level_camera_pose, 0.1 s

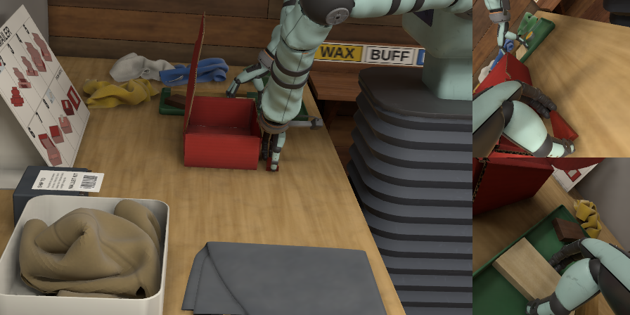R 69 629 1785, 0 100 0, -100 0 -6, 50, tips 13 6 104, 17 69 105, 4 68 105. L 121 630 1441, -1 100 0, 13 0 -99, 43, tips 12 -10 105, 17 -67 105, 3 -64 105. Base. Camera 645, 3 40 92, 100 -7 0
R517657696500600500400500494050t500500500i500500500m500500500 L530658610499600500513500401043t500500500i500500500m500500500 B500500500

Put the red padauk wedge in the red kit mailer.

R517657696500600500400500494033t501512500i500494500m500499500 L530658610499600500513500401027t501489499i500507499
